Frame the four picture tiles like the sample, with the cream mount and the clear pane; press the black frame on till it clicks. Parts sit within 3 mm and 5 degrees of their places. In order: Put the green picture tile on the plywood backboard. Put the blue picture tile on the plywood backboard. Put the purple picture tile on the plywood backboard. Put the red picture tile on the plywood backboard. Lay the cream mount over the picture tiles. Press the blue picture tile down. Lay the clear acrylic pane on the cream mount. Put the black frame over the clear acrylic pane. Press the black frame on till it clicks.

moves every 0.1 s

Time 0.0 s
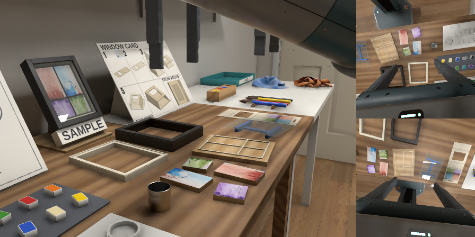C515 R556514460500600500549500587128e595440535 L499516408500600500451500413128e488475329

R501499500 L501499500
hold
L501500502
L500501504502501500500
L499502508503502501500
L497504511505503501500e499504499
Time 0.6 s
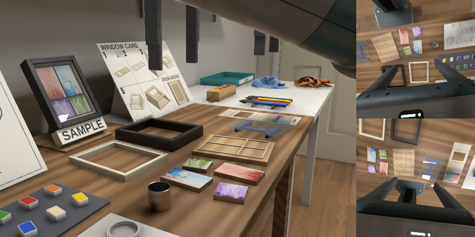C515 R556514460500600500549500587128e595440535 L498517410500600502450502413128e488476329

L495505514506503501500e500502498
L493507517507504501500e499505497
L491507520509505502500e499506498
L489508523510506503500e499507497
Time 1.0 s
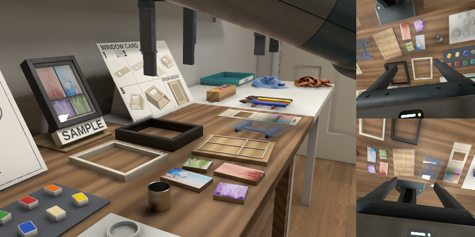C515 R556514460500600500549500587128e595440535 L496519415499600510446508416128e488477328

L487509526512507504500e499508497
L485509529513508505500e500506494
L483509532515509506500e500507494
L480508533516511507500e500509494
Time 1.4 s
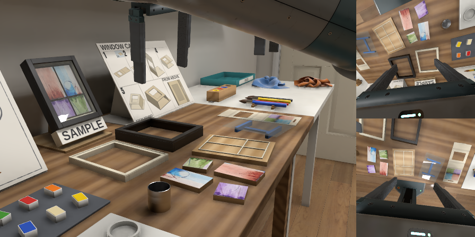C515 R556514460500600500549500587128e595440535 L490522424496597524438516423128e488479327

L478507535517512509500e499512495
L476506536517513511500e499512493
L475505538518514513500e499513494
L473503538519514514500e500513492
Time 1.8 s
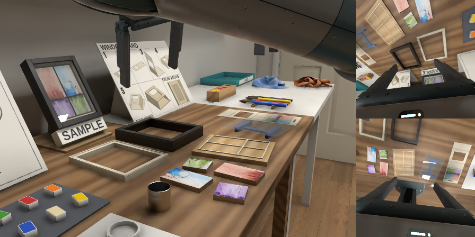C515 R556514460500600500549500587128e595440535 L482524435490590542426521436128e488482325

L473501538519516517500e500514491
L472499536519516519500e501513490
L472496536519518522500e501513490
L473494534520518524500e502513490
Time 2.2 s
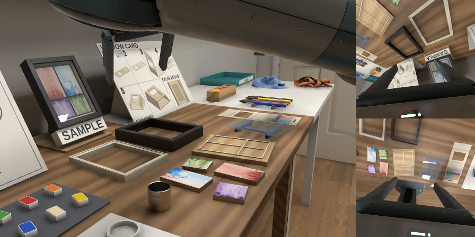C515 R556514460500600500549500587128e595440535 L473525447482577561412516455128e488485322

L474491533520519526500e501516491
L477488531519520529500e501516490
L480484529519521532500e501515491
L483481528519521536500e501515492
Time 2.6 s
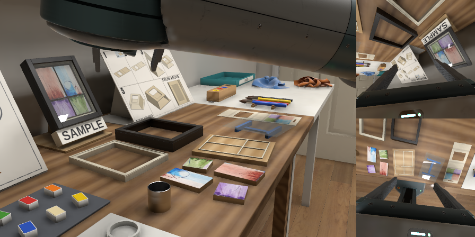C515 R556514460500600500549500587128e595440535 L465521457477557579403494477128e488490319

R502500501 L488477527519521539500e500515495
L494473527519522543500e499515497
L503470527518523547500e498512500
L512469526517524549500
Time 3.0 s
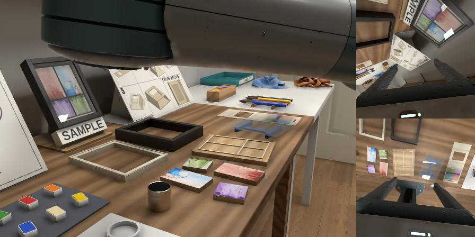C515 R556514460500600500549500587128e595440535 L463513465478529593412452494128e488494318

L521470525516524549500
L530474524514524548500
L537481522513524547500
L544488519511525546500e492508517
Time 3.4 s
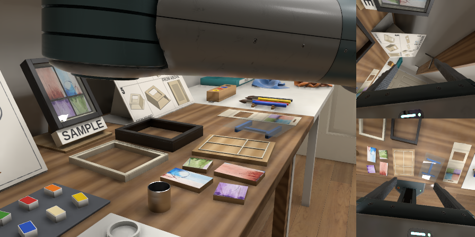C515 R556514460500600500549500587128e595440535 L471506473495507600448414503128e487496321

L549497515510526546500e492508518
L554507512508527545500e492507519
L557518507507528545500e492509520
L557527502506528544500e493507518
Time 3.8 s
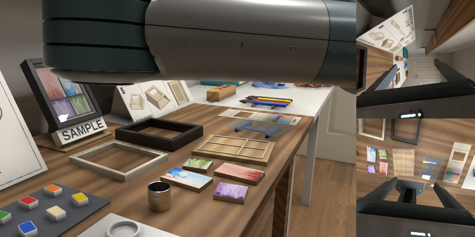C515 R556514460500600500549500587128e595440535 L487508476521502598496400503128e484499326

L556535497505529544500e493507519
L553542492504530545500e493507520
L550548487503532546500e493507521
L544552482504533547500
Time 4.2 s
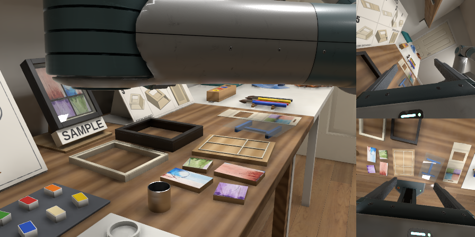C515 R556514460500600500549500587128e595439535 L504521474548515587544410492128e482501331

L537555478505534548500
L529555474506536549500
L520552471507537551500e495500521
L511550469508539551500
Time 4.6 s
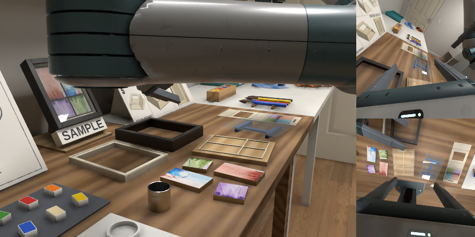C515 R556514460500600500549500587128e595439535 L512536467561537570573440467128e481501336

L501547468508541550500
L490542468508541548500
L482536470507541546500e497494518
L475530472506540542500e497496518
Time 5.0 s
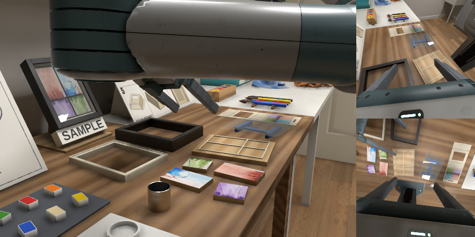C515 R556514460500600500549500587128e595439535 L510551456558568545568490427128e480500341

L471525474505539539500e497497518
L467519476503537535500e498494515
L466515478501534532500e498495515
L464510480499532530500e498496515
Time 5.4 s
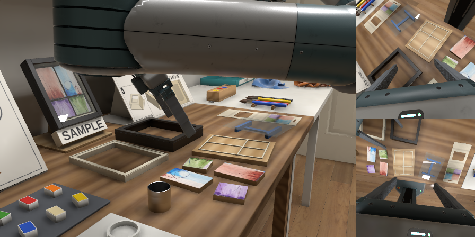C515 R556514460500600500549500587128e595440535 L499558448543586527533513406128e479499345

L464505482498530527500
L464503483497528525500
L466500484496525522500e499496512
L468498485496523520500e499498511
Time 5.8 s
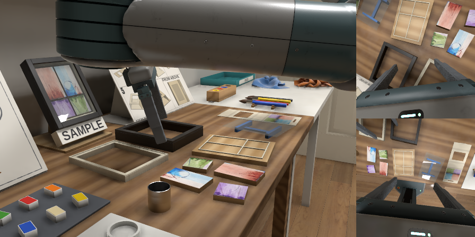C515 R556514460500600500549500587128e595439535 L488559443524596514499515401128e479497349

L470496487495520518500e499499510
L472494488495518516500e499498509
L475493490495516514500
L478493491495514511500
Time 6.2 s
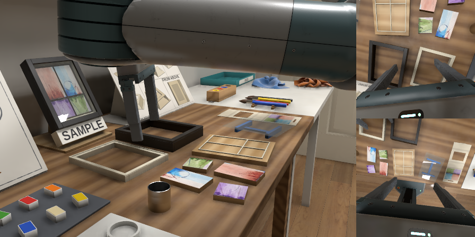C515 R556514460500600500549500587128e595439535 L479558439510599506478508403128e479496351

L481494493496511510500
L485495494496509508500e500499504
L488495495497507506500e500500504
L492496496498505504500e500502503
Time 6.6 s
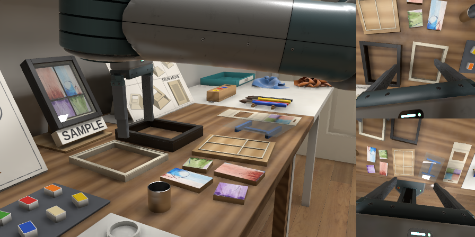C515 R556514460500600500549500587128e595440535 L474557437502600501467502405128e479495352

L495496498499503503500e500501502
Le499503503
hold
hold
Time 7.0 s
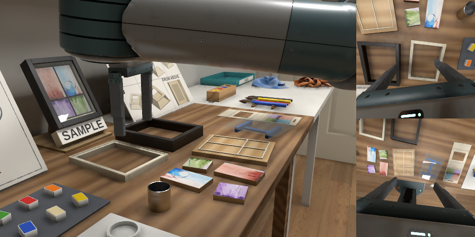C515 R556514460500600500549500587128e595439535 L473556437500600500466500406128e478495352

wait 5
L502498500
hold
hold
hold
hold
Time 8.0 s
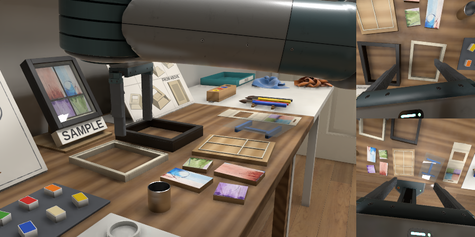C515 R556514460500600500549500587128e595439535 L473556437500600500466500406128e478496352

B496504500
B487513500
B476524500
B467534500
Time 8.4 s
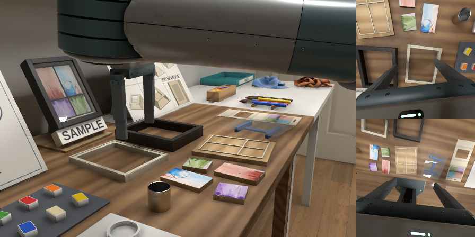C515 R559514452500600499549500587128e597439529 L476556429500600500466500406128e480495346

B461539501
L501499497500500500500 B460540501
B464536500
B472529500
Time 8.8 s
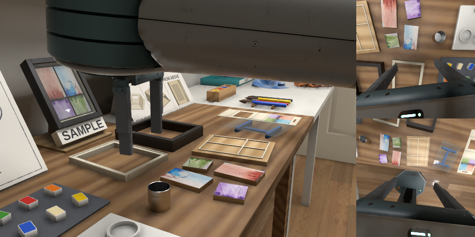C515 R565514429500600500549500587128e602439507 L482555405500600500466500406128e486495324

B483517500
hold
hold
hold
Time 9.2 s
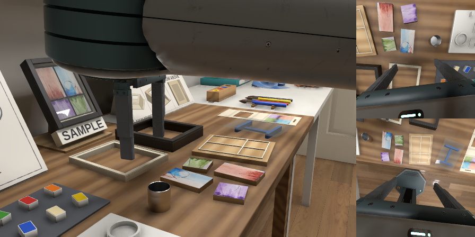C515 R565514427500600500549500587128e604440502 L482556403500600500466500406128e488496319

hold
hold
hold
hold
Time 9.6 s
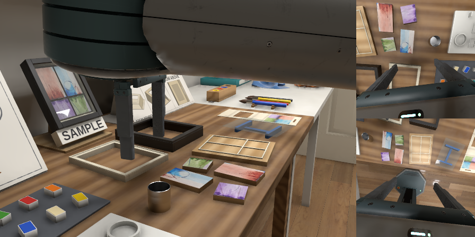C515 R566514426500600500549500587128e604439501 L483556402500600500466500406128e488495318

hold
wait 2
L501499500
hold
hold
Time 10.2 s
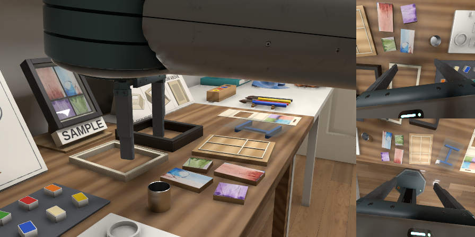C515 R566514426500600500549500587128e604439501 L483556403500600500466500406128e488495318

R507502491500511500500 L515501508500500500460
R514505481500523500500 L529503516500500500460
R520508472500534500500e504474474 L545504525500500500462
R523509468500539500500e506469468 L554504530
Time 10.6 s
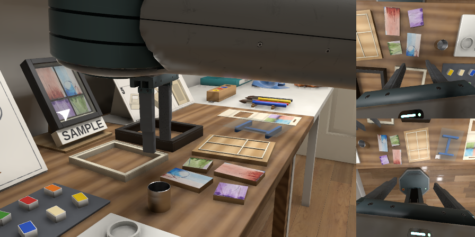C515 R569516421500600500568500573128e604435497 L491557408500600500466500406069e488496322

R523509467500541500500e508467464 L558506534
R523509467500542500500e508467461 L558509534
R522509468500540500500e509469461 L547518527
R520508471499536500500e509472463 L534524519
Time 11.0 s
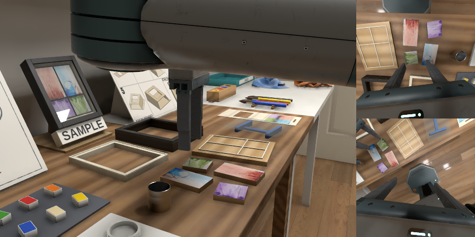C515 R576519410500600501593500537128e607424485 L507561418500600500466499406069e487496335

R515506479499525500500e507482475 L519524510
Re504491487 L510518504
L504510502
R502500499500502500500
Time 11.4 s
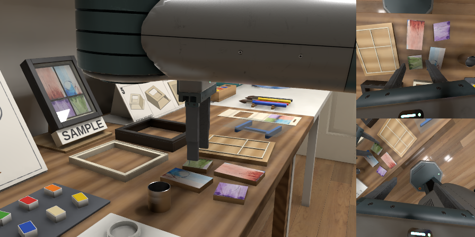C515 R579520406500600500598500521128e610419478 L511566419500600500466500406069e487500338

hold
hold
hold
hold
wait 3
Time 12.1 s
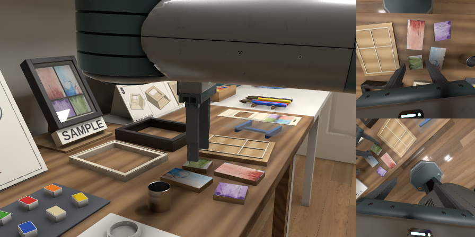C515 R579520406500600500598500520128e610419477 L511567420500600500466500406069e487500338

R502498500
hold
hold
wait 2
L500507500500502501500
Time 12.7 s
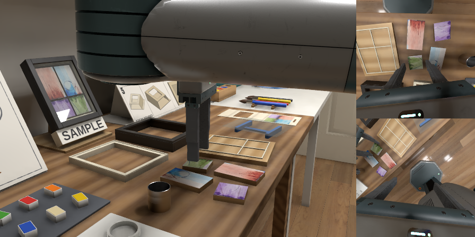C515 R579520406500600500598500520128e610419477 L511567419500600500466500406069e487500338

L500515501500503501500
L500520501
L500518500
L501511500
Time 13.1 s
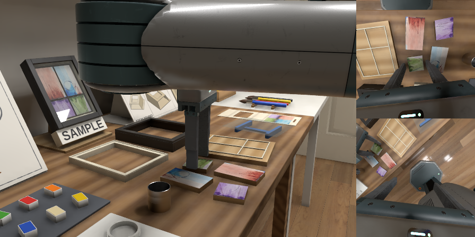C515 R579520406500600500598500520128e610419477 L510572420500600500464500407069e487503339

hold
L501501500501500500500
L501500500
hold
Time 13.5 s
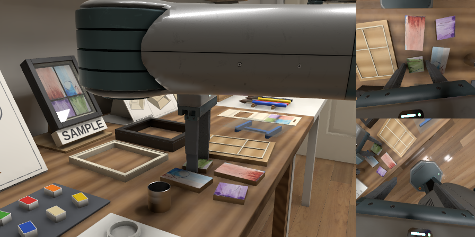C515 R579520406500600500598500520128e610419477 L510573420500600500464500407069e487504338

hold
L501499500500500500477
hold
hold
